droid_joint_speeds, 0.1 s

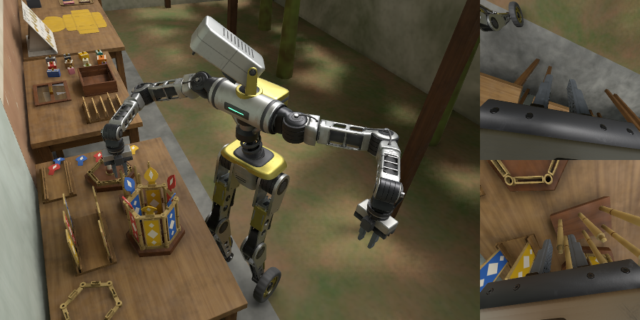R joints 45 63 -52 99 71 -90 -33, 423 -351 172, 0 0 -100, -89 45 0, 29. L joints 81 113 -73 94 94 -98 -33, 218 612 342, 0 0 -100, 26 97 0, 27. Torso joints 474. Base. Camera 1058 740 1233, -62 -46 -63, -63 77 5

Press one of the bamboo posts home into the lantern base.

[-0.09, -0.05, -0.05, -0.08, -0.09, 0.14, -0.02, 0.74, 0.00, 0.00, 0.00, 0.00, 0.00, 0.00, 0.00, 0.75, 0.000, 0.000, 0.000, 0.00]
